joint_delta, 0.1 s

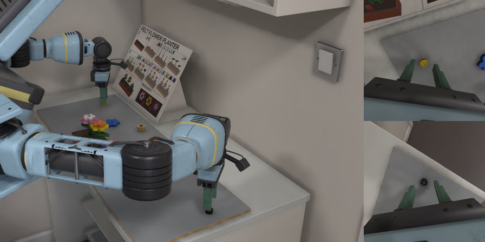R joints 131 66 -108 94 -87 81 -96, 515 -434 52, 0 0 -100, -84 -55 0, 48. L joints 118 32 -93 50 91 -85 -20, 671 338 40, 0 0 -100, -61 -79 0, 45. Torso joints 359. Base. Camera -214 -1161 784, 59 68 -44, 76 -65 1

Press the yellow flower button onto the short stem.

L490498501496496509498496 B500500500
